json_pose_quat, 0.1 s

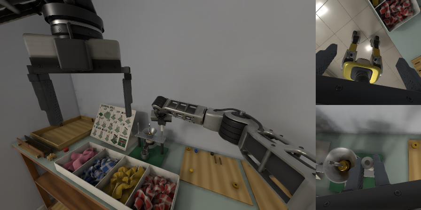R 681 -227 1086, 56 -26 -78, -42 -91 0, 18. L 340 31 1315, 0 0 -100, 0 -100 0, 110. Base. Camera 129 -28 1390, 91 -28 -30, -29 -96 0
{"right": {"position": [0.681, -0.227, 1.086], "rotation": [0.071, 0.922, -0.204, 0.321], "gripper": 0.018}, "left": {"position": [0.340, 0.031, 1.315], "rotation": [0.000, -1.000, 0.000, 0.000], "gripper": 0.110}, "base": [0.000, 0.000, 0.000]}

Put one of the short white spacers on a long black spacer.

{"right": {"position": [0.682, -0.229, 1.083], "gripper": 0.000}, "left": {"position": [0.341, 0.032, 1.315]}}
